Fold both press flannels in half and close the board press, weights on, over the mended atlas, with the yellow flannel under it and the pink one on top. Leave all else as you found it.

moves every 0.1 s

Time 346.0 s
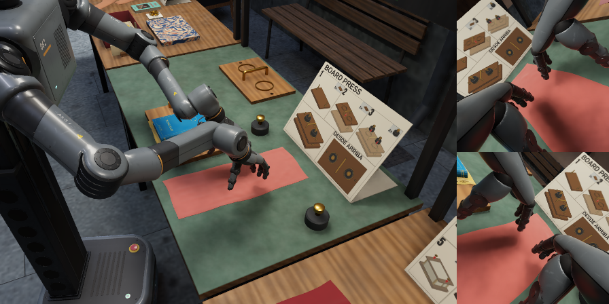C540 R511707461490599492569513571096t517487622i529606623m506607625r482607621e435632391 L500707491486599500401486499096t517513622i529394623m506393625r482393621e424641560

R500527502 L502528500
R500521503 L501522500
R500514502 L500515500
R500508501 L500509500
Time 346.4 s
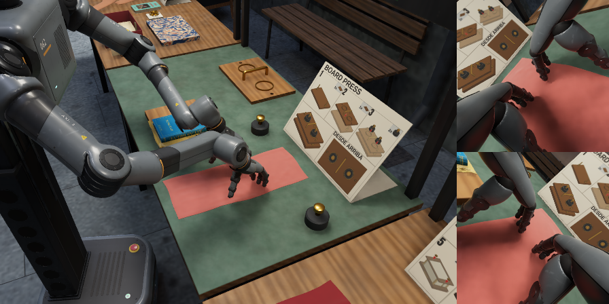C540 R512715462490599492570513571096t517487622i529606623m506607625r482607621e434635395 L500716491486599500401486499096t517513622i529394623m506393625r482393621e422644556

R500504500 L500504500
Le502498501
L500500500
hold
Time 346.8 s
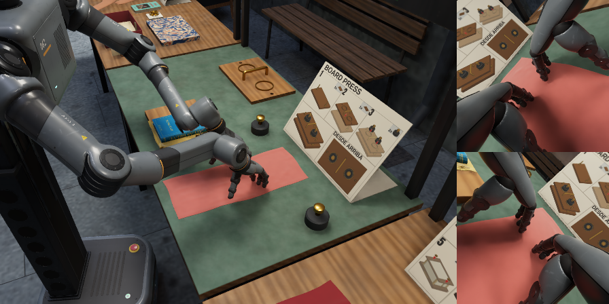C540 R512716462490599492570513571096t517487622i529606623m506607625r482607621e434636396 L501717491487599500401487499096t517513622i529394623m506393625r482393621e423643556

hold
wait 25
R500502500 L499501500
R500505500 L499502500
R500506500 L499502500
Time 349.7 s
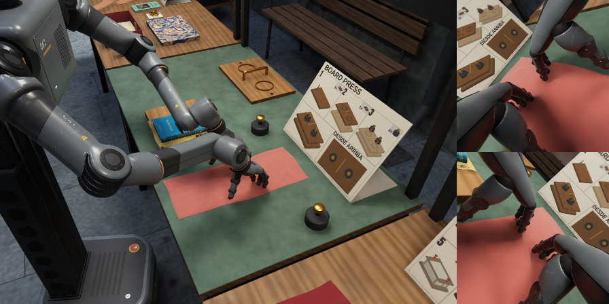C540 R512717462490599492570513571096t517487622i529606623m506607625r482607621e434636396 L500717491487599500401487499096t517513622i529394623m506393625r482393621e423644556

L499502500
R500502500
L500502499
Rm500501500
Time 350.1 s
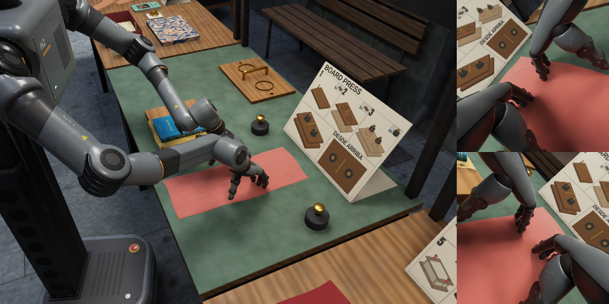C540 R512718462490599492570513571096t517487622i529606623m506606624r482607621e434637397 L500718491487599500401487499096t517513622i529394623m506393625r482393621e422644556

L500502500
R499502499 L499502500
Rm500502500 L498502499
R497501498 L497501499
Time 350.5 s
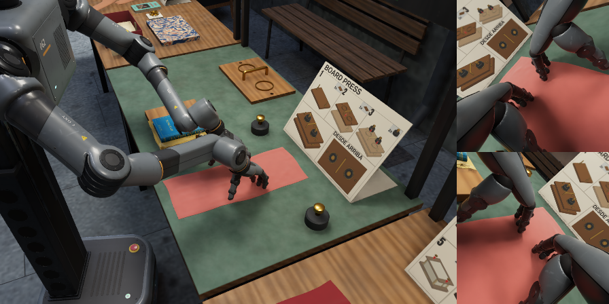C540 R512718462491599492570512571096t517487622i529606623m506607624r482607621e434637397 L500718491487599500401487499096t517513622i529394623m506392624r482393621e422644556

R496501498 L496501498
R495502498 L496501498
R494502498 L495501497m500503501
R493501498m500497501 L494501497
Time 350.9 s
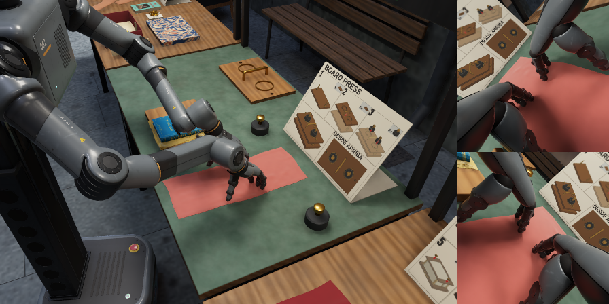C540 R510718461491599492570512570096t517487622i529606623m506611624r482607621e433637395 L498718490487599500401487499096t517513622i529394623m506390624r482393621e422645556

R493501497 L493501497m500504501
R494501497m500495501 L493501498m500505501
R494501497m500495501 L494501498
R494501497m500494501 L494501498m500505501
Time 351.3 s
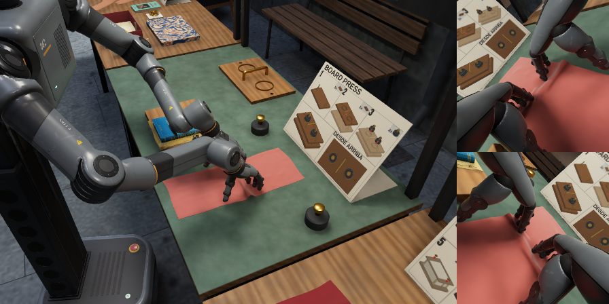C540 R507718460491599492570512570096t517487622i529606623m506609624r482607621e432637393 L496718489487599500401487499096t517513622i529394623m506391624r482393621e421645557

R494501497 L494501497
R494501497m500494501 L493501497m500505501
R494501497 L493500497m500505501
R494501497 L494500498m500505501
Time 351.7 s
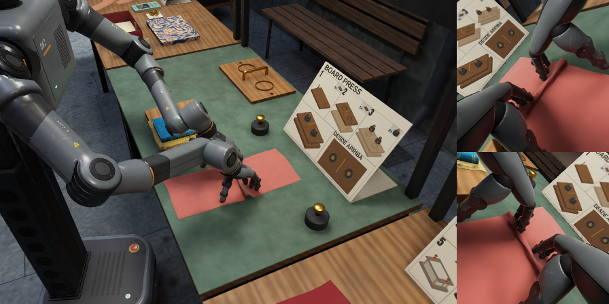C540 R505718459491599492570512571096t517487622i529606623m506607624r482607621e430637390 L493718488487599500401487499096t517513622i529394623m506393625r482393621e420646557

R494501497m500496501 L495501498
R494501497 L495501498
R494500497 L495501498
R495501497 L495501498m500502500
